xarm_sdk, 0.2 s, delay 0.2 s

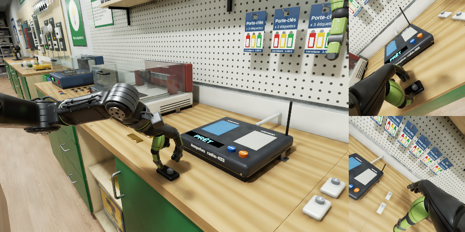R 575 -132 1224, 0 0 -100, 100 0 0, 96, tips 15 -12 123, 21 106 124, 4 106 125, -13 107 122, -28 104 102. L 447 194 928, 0 -1 -100, -100 -4 0, 40, tips 16 -22 124, 23 -77 125, 6 -77 125, -10 -40 65, -21 -39 59. Camera 134 -243 1255, 58 74 -34, 77 -63 -4
right.set_servo_cartesian([575.2, -132.4, 1223.8, -179.9, 0.1, 90.0])
right.set_gripper_position(850)
right.move_thumb(14.9, -12.0, 123.1)
right.move_index(21.1, 105.6, 124.2)
right.move_middle(3.9, 106.3, 125.3)
right.move_ring(-12.6, 106.7, 121.6)
right.move_little(-28.1, 104.3, 102.2)
left.set_servo_cartesian([446.7, 193.6, 927.8, -180.0, -0.3, -87.7])
left.set_gripper_position(356)
left.move_thumb(15.5, -21.7, 123.7)
left.move_index(23.4, -76.6, 125.1)
left.move_middle(5.9, -77.3, 124.6)
left.move_ring(-10.2, -40.1, 64.9)
left.move_little(-21.1, -39.0, 58.9)

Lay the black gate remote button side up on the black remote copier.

right.set_servo_cartesian([575.4, -132.6, 1223.6, -180.0, 0.0, 90.0])
left.set_servo_cartesian([447.5, 193.6, 913.4, -180.0, -0.2, -87.7])
left.set_gripper_position(476)
left.move_thumb(14.6, -12.5, 124.7)
left.move_index(23.2, -81.5, 125.9)
left.move_middle(5.8, -81.0, 125.3)
left.move_ring(-10.2, -40.2, 66.1)
left.move_little(-21.2, -39.0, 60.0)
